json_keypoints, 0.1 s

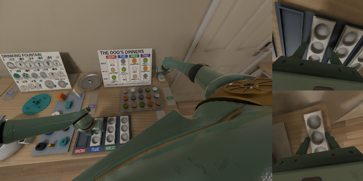R 514 -593 23, 33 -18 -93, -47 -88 0, 58. L 343 92 32, 0 1 -100, -47 -88 -1, 69. Base. Camera 94 -40 637, 50 -32 -80, -54 -84 0
{"right": {"points": [474.9, -572.0, 134.0, 532.5, -558.8, 22.6, 495.8, -627.5, 22.7]}, "left": {"points": [342.5, 91.3, 151.7, 321.9, 52.7, 31.5, 363.3, 131.3, 32.0]}, "base": [0.0, 0.0, 0.000]}

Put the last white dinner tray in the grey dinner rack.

{"right": {"points": [474.4, -571.4, 149.4, 529.7, -562.8, 38.0, 497.8, -622.7, 38.1]}, "left": {"points": [343.5, 91.9, 168.3, 323.2, 53.2, 48.1, 363.9, 132.1, 48.6]}}
